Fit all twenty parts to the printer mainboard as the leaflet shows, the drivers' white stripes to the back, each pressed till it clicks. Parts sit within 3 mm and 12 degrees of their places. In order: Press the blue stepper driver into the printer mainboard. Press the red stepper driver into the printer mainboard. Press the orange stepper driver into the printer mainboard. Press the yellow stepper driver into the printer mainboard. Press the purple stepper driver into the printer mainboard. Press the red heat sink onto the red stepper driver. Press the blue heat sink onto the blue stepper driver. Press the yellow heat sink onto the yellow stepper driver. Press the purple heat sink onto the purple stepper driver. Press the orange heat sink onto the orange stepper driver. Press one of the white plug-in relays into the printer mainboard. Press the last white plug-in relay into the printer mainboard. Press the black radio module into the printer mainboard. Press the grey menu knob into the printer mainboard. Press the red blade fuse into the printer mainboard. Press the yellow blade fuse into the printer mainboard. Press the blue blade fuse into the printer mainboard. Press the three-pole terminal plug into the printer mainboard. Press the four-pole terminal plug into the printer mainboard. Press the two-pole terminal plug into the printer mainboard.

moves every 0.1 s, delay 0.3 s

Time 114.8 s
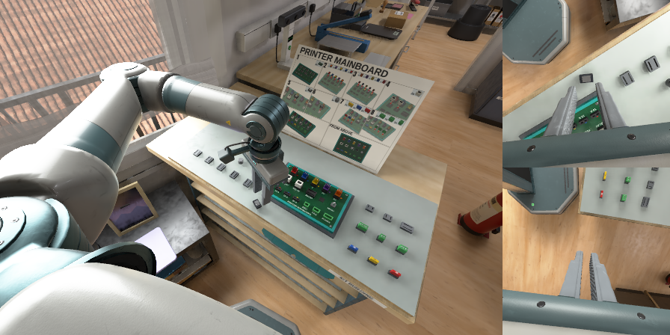C551 R614588260500600500558500582013e667539197 L512633333501600500452500588034e435571367

L499501499
hold
hold
hold
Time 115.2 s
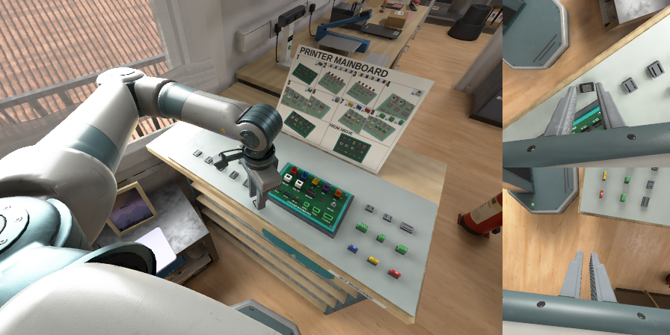C551 R614588260500600499558500582013e667539197 L509636332500600500454500589034e432573366

L500504500
L500508501
L500512501
L499513501
L499510500
L499506499500500500466
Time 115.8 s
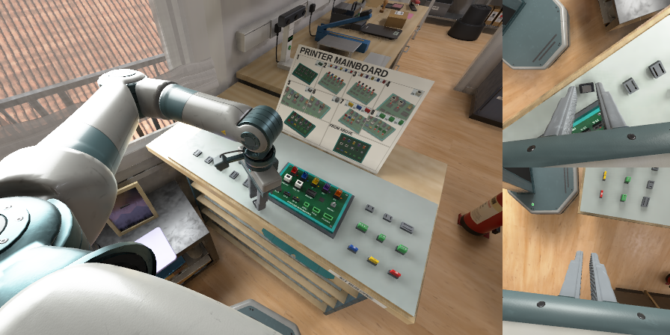C551 R614588260500600499558500582013e667539197 L510638332500600500454500589034e432574366

L499502499
hold
hold
L499499500
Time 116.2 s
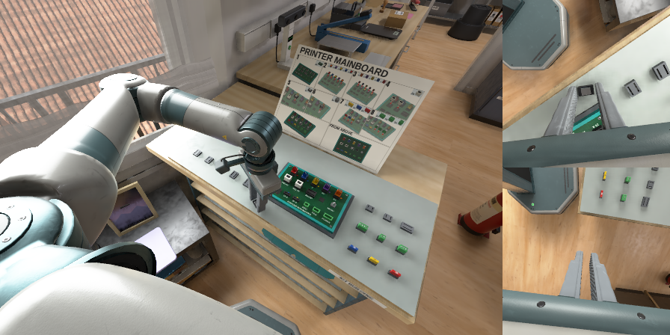C551 R614588260500600499558500582013e667539197 L510641332500600500454500589033e432576365

L499495500
L500490500
L505481500500498500500
L514473502500495500500
L531468505500489500500
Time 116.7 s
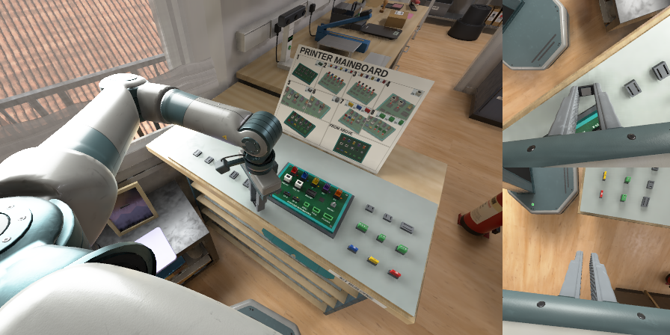C551 R614588260500600499558500582013e667539197 L510641332500600500454500589026e432576365

L548467509500484500500
L562473511500479500500e563483508
L570482513501477500500
L571494513501476499500
